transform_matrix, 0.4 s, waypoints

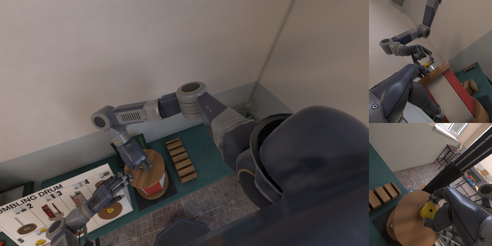R 410 -49 275, 0 -1 -100, -98 -18 0, 34, tips 15 23 124, 24 76 125, 6 69 125, -10 40 64, -21 39 57. L 386 59 194, 14 -79 -59, -10 59 -80, 96, tips 15 12 123, 21 -105 124, 5 -106 125, -12 -107 122, -28 -104 102. Base. Camera 94 -42 887, 50 -34 -79, -56 -83 0
right matrix: 0.175 -0.985 -0.001 0.410 -0.984 -0.175 -0.010 -0.049 0.010 0.003 -1.000 0.275; gripper: 0.034; thumb: 0.015 0.023 0.124; index: 0.024 0.076 0.125; middle: 0.006 0.069 0.125; ring: -0.010 0.040 0.064; little: -0.021 0.039 0.057
left matrix: -0.985 -0.097 0.142 0.386 -0.172 0.587 -0.791 0.059 -0.007 -0.804 -0.594 0.194; gripper: 0.096; thumb: 0.015 0.012 0.123; index: 0.021 -0.105 0.124; middle: 0.005 -0.106 0.125; ring: -0.012 -0.107 0.122; little: -0.028 -0.104 0.102
base: 0.000 0.000 0.000

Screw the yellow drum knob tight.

right matrix: -0.619 -0.785 0.003 0.410 -0.785 0.619 -0.009 -0.049 0.005 -0.007 -1.000 0.275; gripper: 0.019; thumb: 0.017 0.046 0.118; index: 0.022 0.057 0.122; middle: 0.006 0.057 0.121; ring: -0.010 0.040 0.059; little: -0.021 0.039 0.054
left matrix: -0.985 -0.106 0.136 0.385 -0.172 0.604 -0.778 0.058 0.000 -0.790 -0.614 0.187; gripper: 0.088; index: 0.021 -0.091 0.127; middle: 0.005 -0.097 0.126
